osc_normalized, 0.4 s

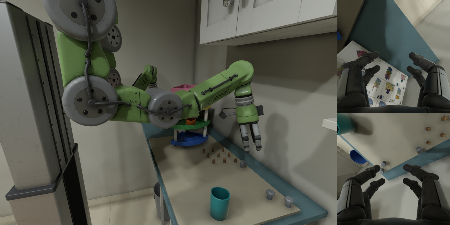R 580 -136 189, 20 -15 -97, 53 84 -2, 50, tips 18 -37 147, 18 29 147, -18 30 147, -18 -30 147. L 357 527 168, 16 14 -98, -66 75 0, 66, tips 18 41 147, 18 -41 147, -18 -41 147, -18 41 147. Base. Camera 147 -586 478, 25 92 -29, 96 -26 0

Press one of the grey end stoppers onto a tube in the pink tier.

[0.188, -0.426, -0.373, -0.025, -0.045, -0.222, 0.39, 0.000, 0.023, -0.003, 0.000, -0.021, -0.004, 0.000, -0.020, -0.004, 0.000, 0.026, -0.004, 0.000, 0.000, 0.000, 0.000, 0.000, 0.000, -0.05, 0.000, 0.000, 0.000, 0.000, 0.000, 0.000, 0.000, 0.000, 0.000, 0.000, 0.000, 0.000, 0.000, 0.000, 0.000]
